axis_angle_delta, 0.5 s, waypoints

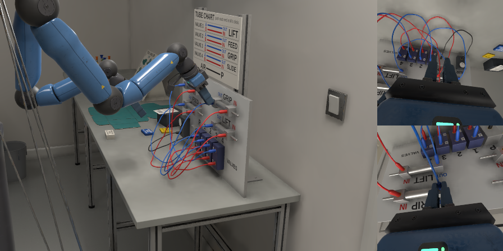R 670 -24 307, 57 0 -82, 0 100 0, 10. L 453 155 226, 58 0 -82, 0 100 -1, 18. Base. Camera 30 -1515 734, 34 89 -31, 94 -35 2

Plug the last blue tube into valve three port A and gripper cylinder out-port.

right position: 0.1 0.0 0.1; rotation: 0.27 0.96 -0.05 0.2; gripper: 2.5
left position: 0.2 0.1 -0.1; rotation: -0.19 0.98 0.02 0.1
base: 0.0 0.0 0.0
